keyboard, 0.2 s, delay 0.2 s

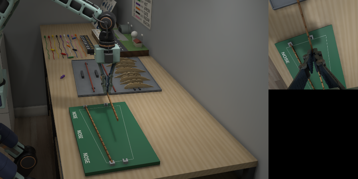R -94 573 1252, 0 100 -2, 97 0 23, 3. Base. Camera 1537, 1 42 91, 100 -3 0

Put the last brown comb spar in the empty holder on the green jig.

> d10 f9 s42 x3
